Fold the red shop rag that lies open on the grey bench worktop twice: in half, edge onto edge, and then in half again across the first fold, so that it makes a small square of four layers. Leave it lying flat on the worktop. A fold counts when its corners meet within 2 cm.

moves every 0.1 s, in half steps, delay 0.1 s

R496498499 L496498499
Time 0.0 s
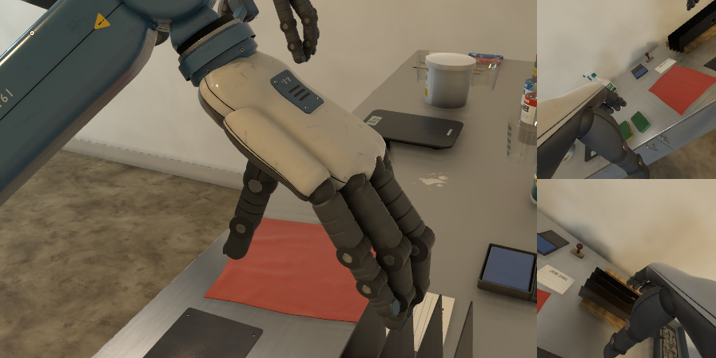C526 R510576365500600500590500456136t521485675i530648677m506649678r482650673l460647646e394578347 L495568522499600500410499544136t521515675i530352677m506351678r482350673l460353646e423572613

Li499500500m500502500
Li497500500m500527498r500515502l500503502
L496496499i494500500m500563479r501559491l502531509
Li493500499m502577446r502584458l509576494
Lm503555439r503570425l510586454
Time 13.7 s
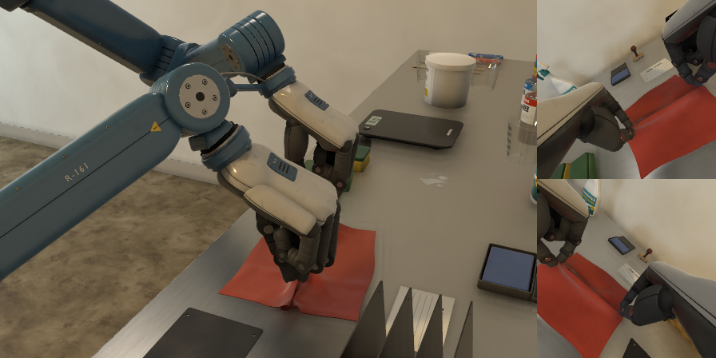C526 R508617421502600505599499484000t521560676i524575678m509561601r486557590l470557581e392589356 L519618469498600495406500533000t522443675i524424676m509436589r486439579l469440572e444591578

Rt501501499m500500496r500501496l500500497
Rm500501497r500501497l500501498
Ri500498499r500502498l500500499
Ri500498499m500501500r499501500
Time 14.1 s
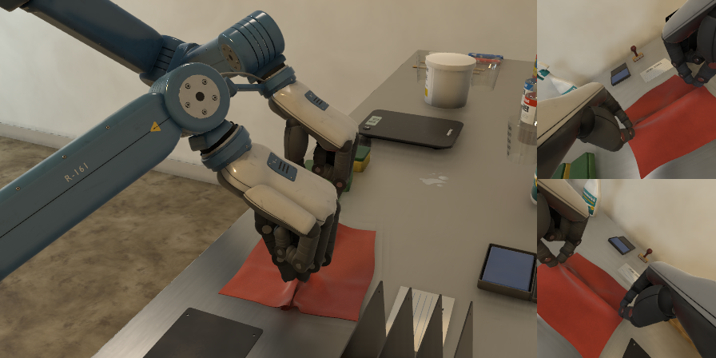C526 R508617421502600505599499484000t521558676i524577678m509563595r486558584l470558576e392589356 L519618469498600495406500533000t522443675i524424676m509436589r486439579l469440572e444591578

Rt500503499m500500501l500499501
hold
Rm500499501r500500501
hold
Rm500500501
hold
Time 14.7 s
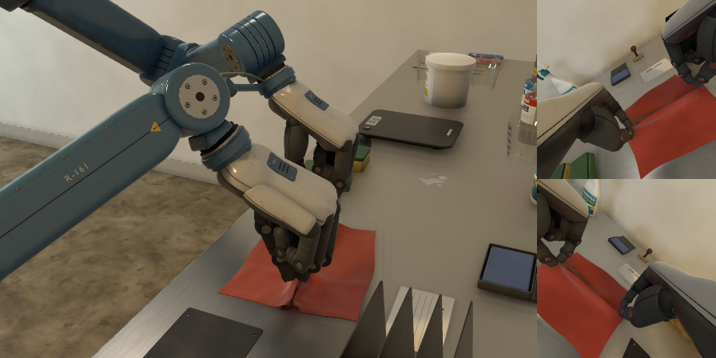C526 R508617421502600505599499484000t521559676i524577678m509562596r486558586l469557577e392589356 L519618469498600495406500533000t522443675i524424676m509436589r486439579l469440572e444591578

hold
hold
hold
hold
hold
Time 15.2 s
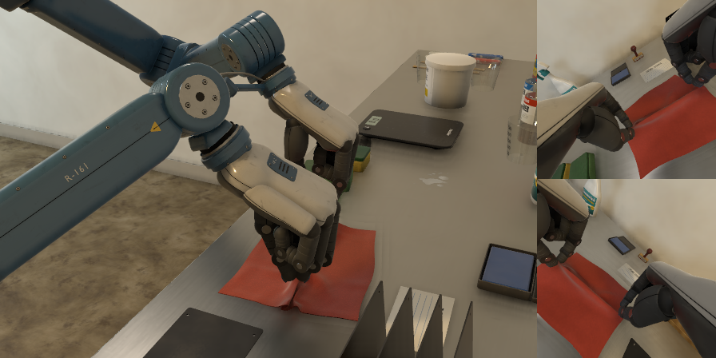C526 R508617421502600505599499484000t521559676i523577678m509562597r486558586l469557577e392589356 L519618469498600495406500533000t521443675i524424676m509436589r486439579l469440572e444591578

hold
hold
hold
hold
Ri500497499
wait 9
Ri500498499
hold
R496498501l501500501
R488504505t500497499i500503500m500500503r500500503l501500502
R485508508502500501500t500495500m500498505l500500504
R488506505t500490501i499508501m500499507r500500503l500500504
Rt500488501i498510501m500499505r500500503
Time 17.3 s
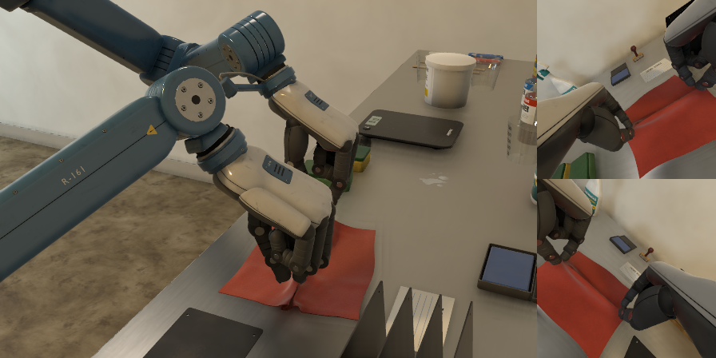C526 R507618422501600505599500484000t521555676i523579678m509561601r486558588l469557580e391590356 L519618469498600495406500533000t521443675i524424676m509436589r486439579l469440572e444591578

Rt500488500i498512500m500501503r500500503l500500502
Rt501489500i499511500r500500503
Rt500489500i499512500l501499501
Rt500490500i499511500r500499502l501499501
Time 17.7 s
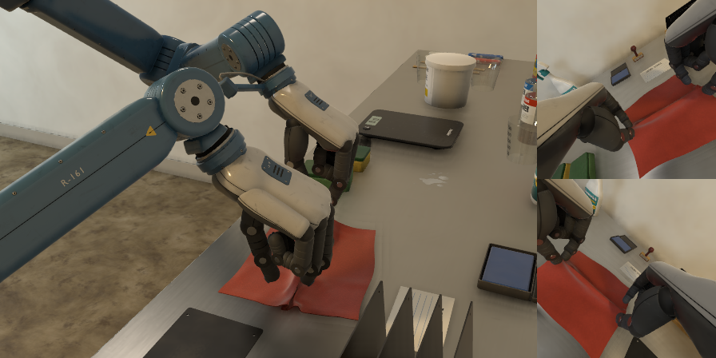C526 R507619422501600505599500484018t521539676i522595678m509562605r486558592l469556583e390590356 L519618469498600495406500533000t521443675i524424676m509436589r486439579l469440572e444591578

Rl501499501
Ri500504500
hold
hold
hold
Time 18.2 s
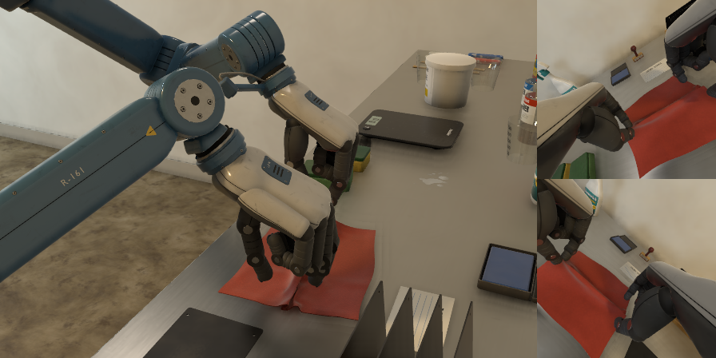C526 R506619422501600505599500484028t521533676i522602678m509562605r486557593l470555584e390590356 L519618469498600495406500533000t521443675i524424676m509436589r486439579l469440572e444591578

hold
hold
R496498499
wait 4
R497506503t501504500i500497500
R498518506499500502500i500496500
R500524506t500504500
R499520502t500503499i500496499
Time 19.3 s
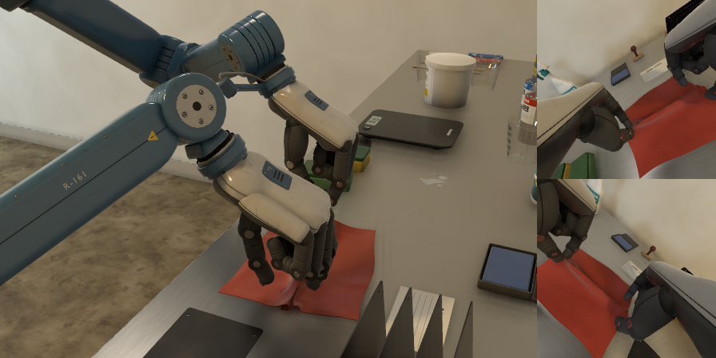C526 R506621423500600505599501484023t522536676i522599678m509562605r486557593l470555584e390591357 L519618469498600495406500533000t521443675i524424676m509436589r486439579l469440572e444591578

R498512499t500498500i499500500
Rt500501500i500499500
R496498499t501506500i501494499m500500499r500500499l500500499
Rt501517497i502483496m500500496r500500496l501501497
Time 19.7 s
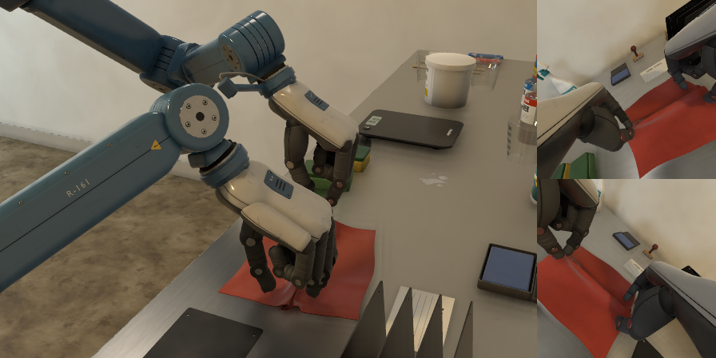C526 R507624423500600505599501484020t522538676i522597678m509562605r486557593l470555584e390592358 L519618469498600495406500533000t521443675i524424676m509436589r486439579l469440572e444591578

Rt499498501i499502501m500500499r500500499l501500500
R498502499t499494501i498506501m500500502r500500502l500500502
R498506499i498509502
R496508499l500500501
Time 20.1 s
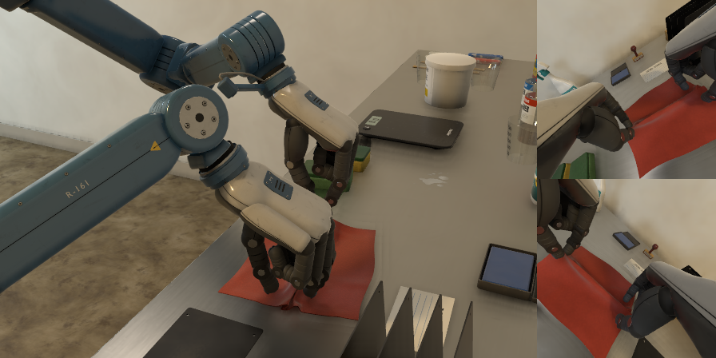C526 R507625423500600505599501484019t521539676i521596678m509562605r486557593l470556584e390592358 L519618469498600495406500533000t521443675i524424676m509436589r486439579l469440572e444591578

R496506499
R496508499
hold
Ri500499500
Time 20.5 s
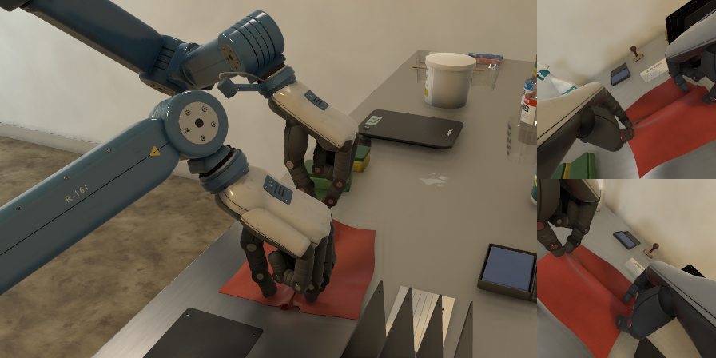C526 R507626423501600505599500484020t521538676i521597678m509562605r486557594l470556585e389593358 L519618469498600495406500533000t521443675i524424676m509436589r486439579l469440572e444591578

hold
Ri500498500
hold
R496506501
R496508501500500500500i500497499
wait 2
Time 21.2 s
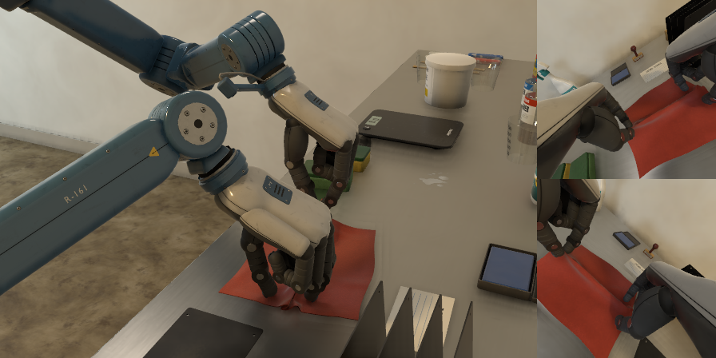C526 R507626423502600505599499484020t521538676i521595678m509562605r486557594l470556585e389593358 L519618469498600495406500533000t521443675i524424676m509436589r486439579l469440572e444591578

Rt500498501
Rt501502500i501498500m500500499r500500499
Rt501506499i501495499m500500496r500500496l501500497
Rt501507499i501493499m500499495l501501496
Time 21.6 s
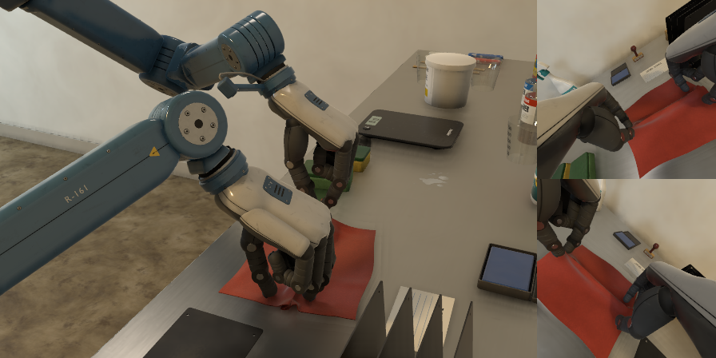C526 R507626424501600505599500484018t521539676i522593677m509562605r486557593l470556585e389593358 L519618469498600495406500533000t521443675i524424676m509436589r486439579l469440572e444591578

Rt501505499i500495499m500500495r500500496
Rt500501500i499499500m500500495r500500496l501501496
Ri499502501m500500496r500500496
Rt500498501i499503501m500501496r500501496l500500497
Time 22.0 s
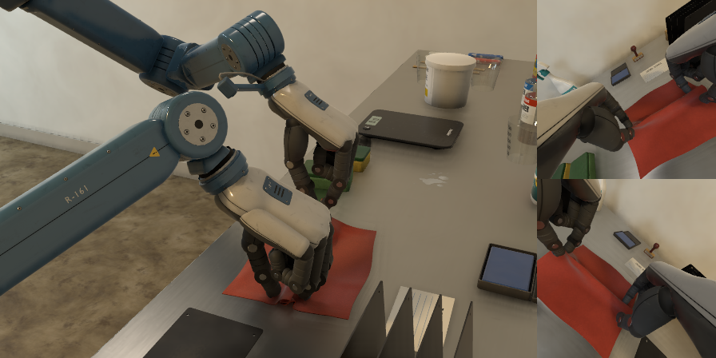C526 R507626424501600505599500484010t521544675i522587676m509562598r486557588l470557579e389593358 L519618469498600495406500533000t521443675i524424676m509436589r486439579l469440572e444591578

Rm500501499r499502498l500500499
Rm500500502r499501501l500500501
Rt500503500i500498500
R496508499t501507499i501493499m499500500r500501499l500500499
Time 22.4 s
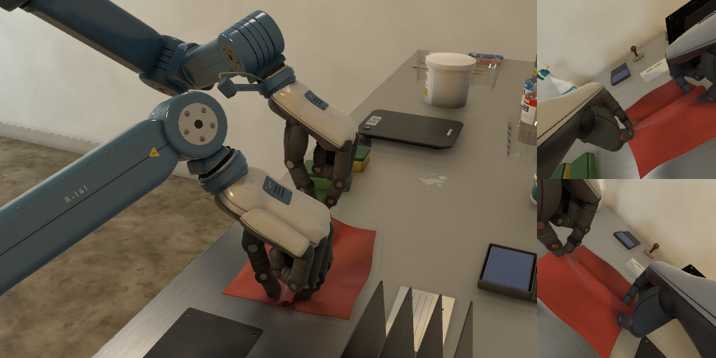C526 R507626424501600505599500484010t521544676i522588677m510562597r486558586l470557578e389593358 L519618469498600495406500533000t521443675i524424676m509436589r486439579l469440572e444591578

Rt502517495i503483495m499501498
R496508499499500502500t503529490i505472489m500501497r500501497l500501497
Rt503529489i505473488m500500496r500501496l501501497
R499504497m500500496l501501497
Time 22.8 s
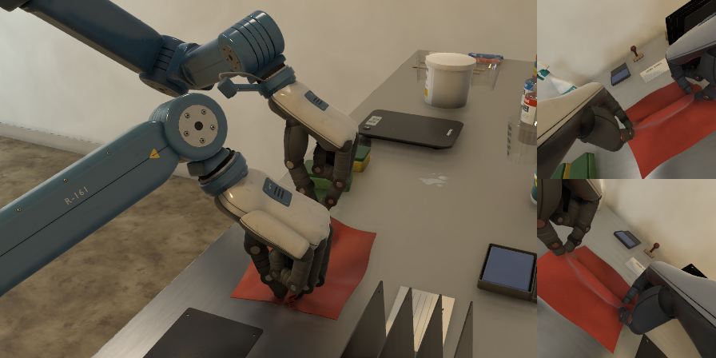C526 R507627424500600505599501484000t523556673i525577674m509563595r486559584l469558576e389593358 L519618469498600495406500533000t521443675i524424676m509436589r486439579l469440572e444591578

R498506499i502476489m500501496r500501497l500501497
Rt501525489i497476489m500501497r500501497l500501498
R496506499t502525489i498475488m500501498
R495508496t506526489i505473488
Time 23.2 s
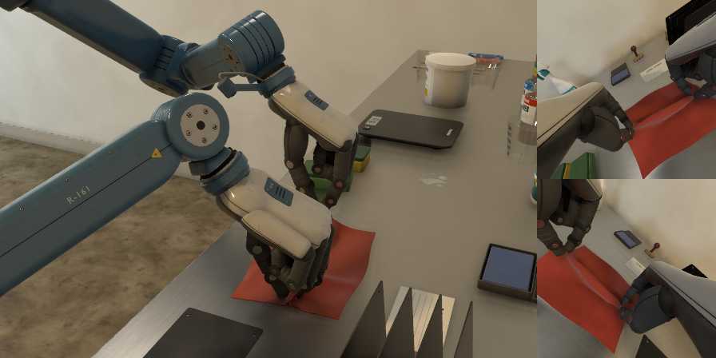C526 R507627424500600505599500484000t519557673i524577675m509563590r486560580l469559573e389593358 L519618469499600495406500533000t521443675i524424676m509436589r486439579l469440572e444591578

Rt506527489i505473488r499501499
Ri502473488
R496510499t505528488i503472487
Rt506529488
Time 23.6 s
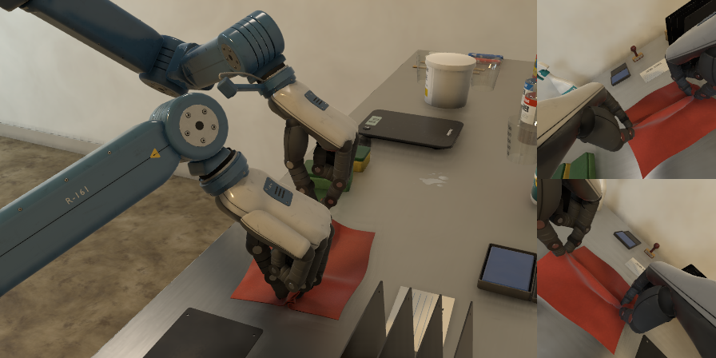C526 R507627424501600505599500484000t520557673i525576675m509564589r485561579l469559572e389593358 L519618469498600495406500533000t521443675i524424676m509436589r486439579l469440572e444591578

hold
Ri505472487
Ri505471486
Rt506530487
R495504496
R494490494500500500500
R495478494
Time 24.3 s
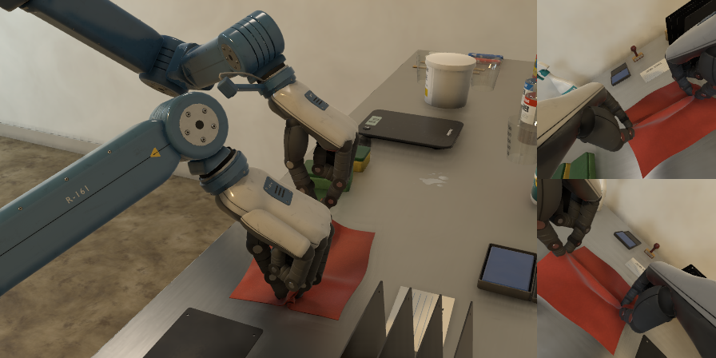C526 R507626424501600505599500484000t519556674i524576676m509564589r485561579l469559572e389593358 L519618469498600495406500533000t521443675i524424676m509436589r486439579l469440572e444591578

R496466499t507531487
R496464501 L496496501
R496466501
R498474499i506470486
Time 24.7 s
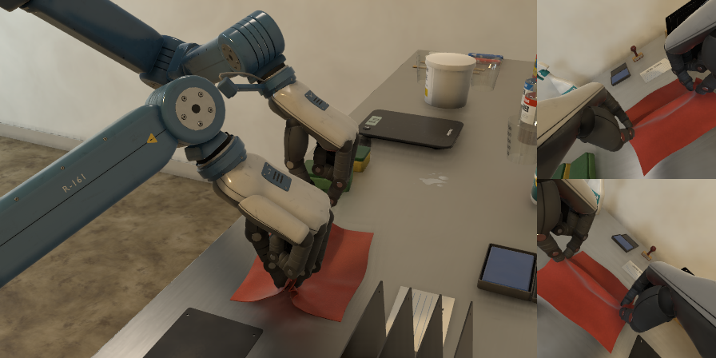C526 R506621423501600505599500484000t519557674i524576676m509564589r485561579l469559572e390592358 L519618469498600495406500533000t521443675i524424676m509436589r486439579l469440572e444591578

hold
hold
R496498499t507532486i506470485
hold
hold
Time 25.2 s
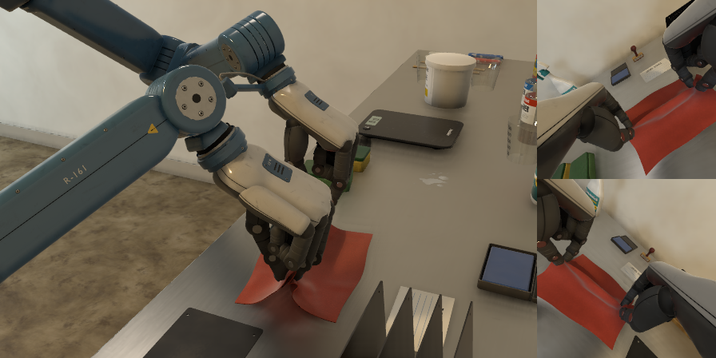C526 R506618423501600505599500484000t519556674i524575676m509564589r485561579l469559572e391591357 L519618469498600495406500533000t521443675i524424676m509436589r486439579l469440572e444591578

hold
Ri506469485
hold
hold
Rt507533486
hold
hold
Ri506469484
Rt507534485
hold
hold
Ri506468484
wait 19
R503460497499502496500 L499458497499500496500
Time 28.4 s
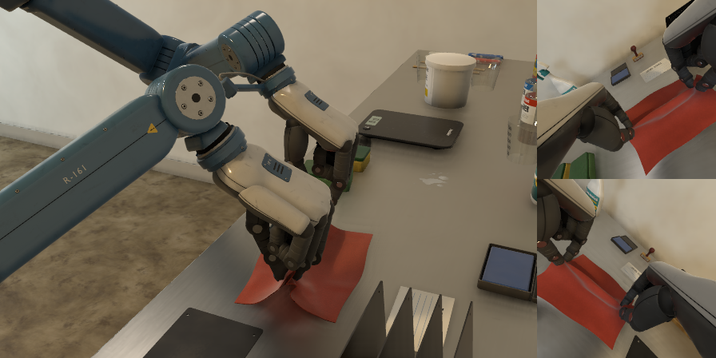C526 R506618423501600505599500484000t519556675i524575677m509564589r485561579l469559572e391591357 L519618469498600495406500533000t521443675i524424676m509436589r486439579l469440572e444591578

R511426493497502489500 L501422496497500489500
R524414491495500482500e522468490 L514406494495500482500
R535430490494500479500e519470491 L526418491496500480500
R551446485494500479500 L544436487494500479500
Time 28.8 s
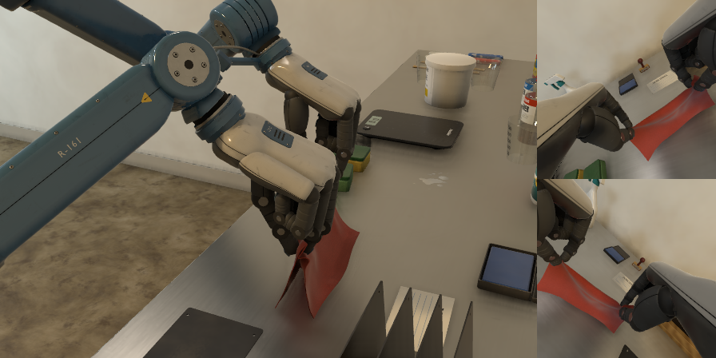C526 R512603422512599502598488484000t519556675i524575677m509564589r485561579l469559572e394586356 L523602468510599493406512533000t521443675i524424676m509436589r486439579l469440572e447588578

R560460483495500477500 L553456483494500479500
R558482483495500477500 L553482485495500477500
R546500487495500475500 L546500487493500475500
R524522491495500475500 L523522493493500475500
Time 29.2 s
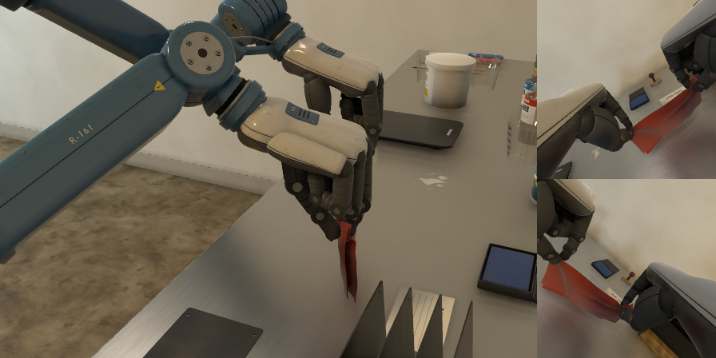C526 R524599419524597498596476485000t519556675i524575677m509564589r485561579l469559572e396583356 L534597465523597489409525532000t521443675i524424676m509436589r486439579l469440572e449588575

R499536497496500474500 L498536499493500477500
R473544506495500475500 L468544507493500477500
R455544511495500477500e444552491 L448544511495500477500
R443542516495500482500e446548491 L437546514495500482500
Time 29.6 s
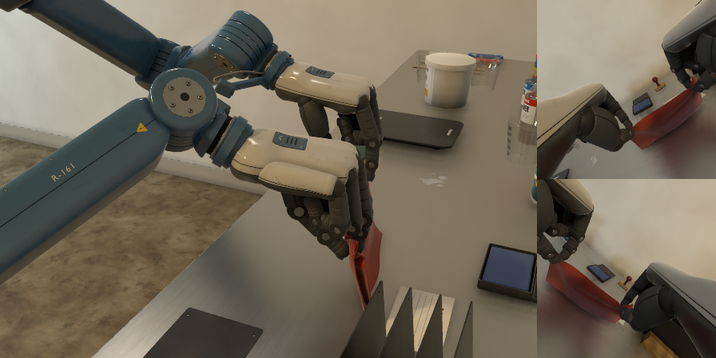C526 R524606418540592495590460486000t519556675i524575677m509564589r485561579l469559572e390591356 L534604465538591485414540531000t521443675i524424676m509436589r486439579l469440572e441593580

R438542516497500489500e447544494 L432546516497500489500e438524537
R436542516500500494500e453540498 L430548516e443516534
R436542516e454534498 L430548516e449514530
R436540516501500503500e461530498 L432548516e452512527
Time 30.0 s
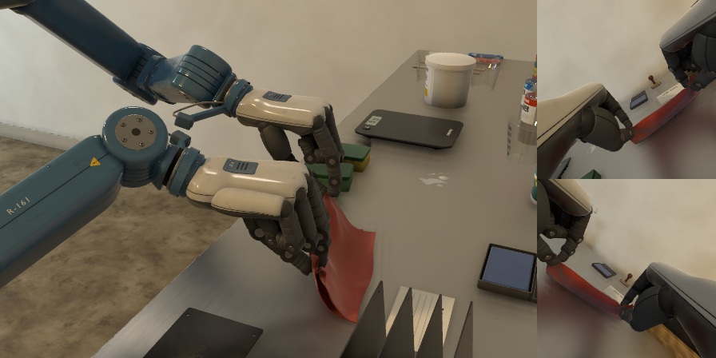C526 R511615422547588494587452486000t519556675i524575677m509564589r485561579l469559572e375602353 L519614469544588483417547530000t521443675i524424676m509436589r486439579l469440572e424599590

R438536516500500506500e469524499 L434544517501500504500e459506523
R446530512501500509500e479514500 L443536514503500509500e474502517
R457524511503500511500 L455530511505500512500e489498509
R471516506504500514500 L469520505504500514500e503494503
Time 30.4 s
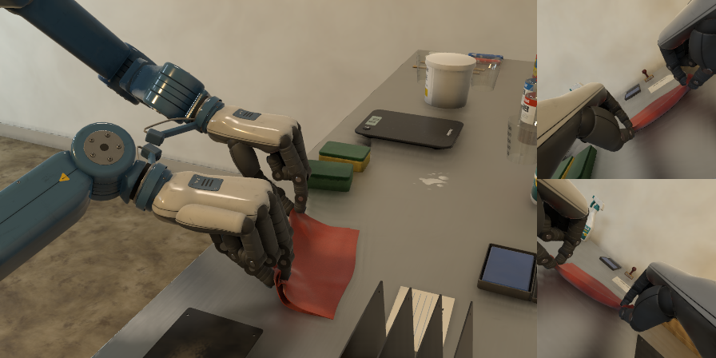C526 R500621425543590495589456486000t519556675i524575677m509564589r485561579l469559572e369606353 L507622472540590484415543531000t521443675i524424676m509436589r486439579l469440572e417600594

R480510504504500514500t507533486i506469485 L480514504504500514500e511494499
R489500501502500513500t505522491i503480490m500500503r500499502l501499502 L491502501505500512500t503479491i504520491m500500503r500501502l501501502e520492496
R494494500502500513500t503500499i500502499m500500506r500499506l501499505 L494496500505500512500t501501498i500499498m500502511r500501506l502503508
R496492501503500516500t503485501i498517501m500496511r501495510l502496508 L496492501503500516500t500517501i497484501m499500510r500505510l501502508
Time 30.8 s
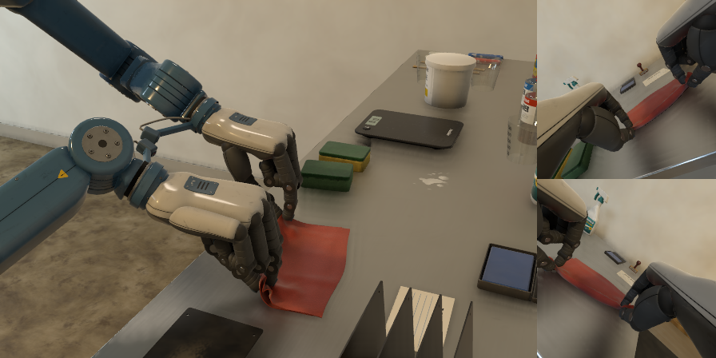C526 R497623425535594496592465485000t519556674i523576676m509563592r486560582l469558575e371605353 L504624472532594486412535531000t523443675i525423676m509437593r486440582l469442575e419598594

R493496502505500518500t503481502i498519502m500498512r500497511l501497509 L494496500505500518500t499520502i497481502m499501512r500503511l501502509
R489498503506500521500t501482502i498517502 L492498500506500521500t499518503i497483503
R485500500505500523500t500493501i499506501m500500503r500500503l500500504 L489502501507500523500t500506501i499494501m500501505r500500503l500501504
R483504501505500523500t500499500m500501502r500500502 L489502503507500523500i499500500r500500502
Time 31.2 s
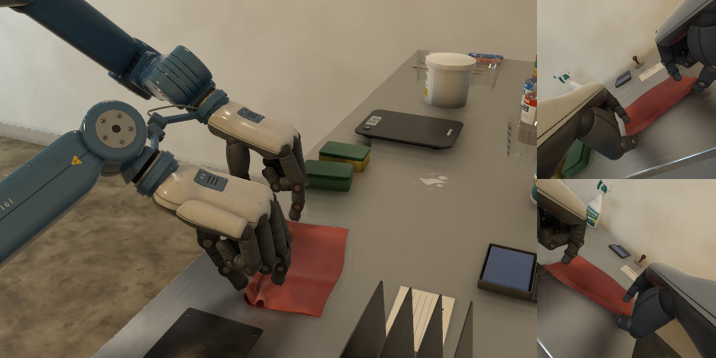C526 R495623426521598500597480484020t522537676i522595678m509561604r486557593l470555584e375603354 L502625473518598490408520532020t521463677i522405678m509438605r486443593l470444584e425596592

R480504504505500523500i500499500 L487502502505500523500
R479502506505500523500t500501500 L485502502506500521500t500499500
R477502505504500520500 L485502502505500518500
R480502502504500514500 L487502502504500514500
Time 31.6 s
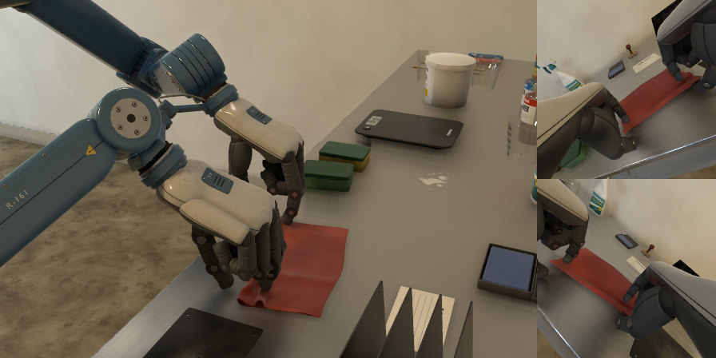C526 R490625427507600504598494483019t522538676i522595678m509562605r486557594l470555585e378601355 L499626474505600493406507533019t522462677i522405678m509438605r486443594l469444585e429595590

R485500502501498509500t500498500i500502500 L491498501503502509500t500502500i500499500
R491494501501496504500t500495500i500504500 L494488500501506504500t500505500i500495500
R496488501499490502500 L498480499499510502500
R498484499498478499500e505480477 L504474499500520500500
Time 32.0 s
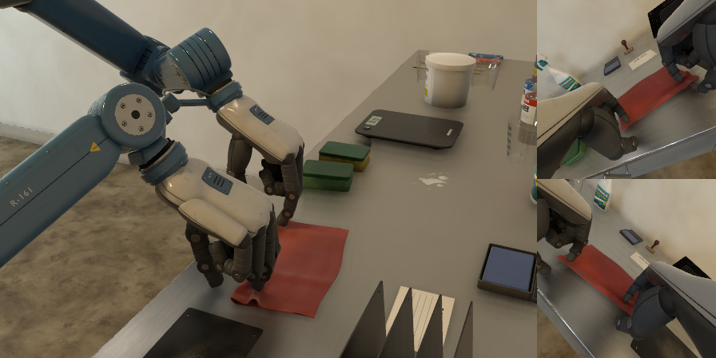C526 R488625428501600505599500485023t522535676i522597678m509562605r486557594l470555585e379601356 L498625474499600495406501535023t522465677i522403678m509438605r486443594l469444585e431594589

R498484499497468497500e502474467 L507472498500532500500
R499482497497464497500 L512472495499538502500
R496482499499462497500 L516474495499538502500
R497480497499460497500 L521476494497538501500
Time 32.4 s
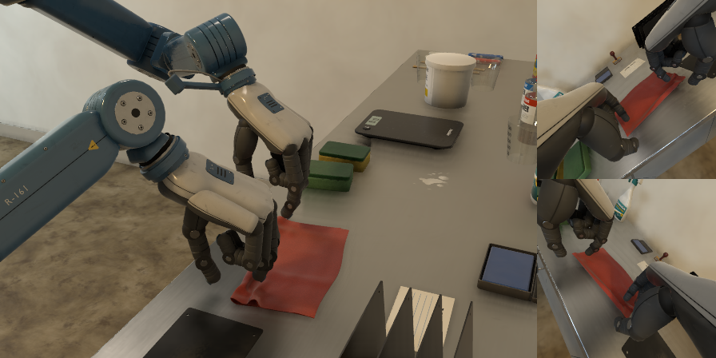C526 R488621428502600502599498512026t522533676i522598678m509562605r486557594l470555585e379595348 L501620473496600496419499559026t522466677i522401678m509438605r486443594l469444585e436585593

R499480497499460497500 L523476495497538501500
R499480497499462497500 L525478493497538501500
R498480499499462497500 L528482490497538501500
R498480499499462497500 L531486489496538501500
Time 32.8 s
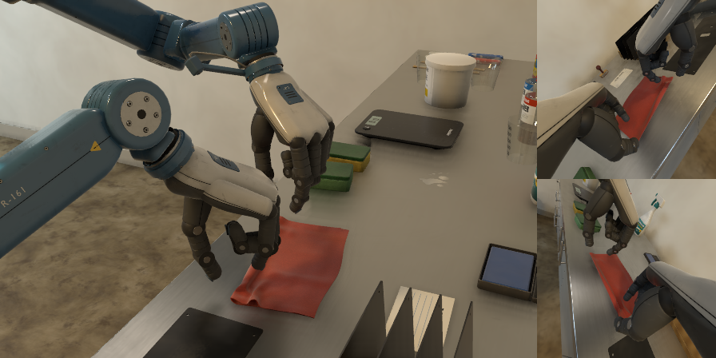C526 R488618428503600500593497536026t522533676i522598678m509562605r486557594l470555585e380591344 L505616472495600497436499577026t522466677i522401678m509438605r486443594l469444585e440581594

R499478497499462497500 L531488489496538501500
R499480497500462500500 L531490487497536501500
R500480500501462498500 L532492485497536501500
R503486503499464497500 L532494485499538502500
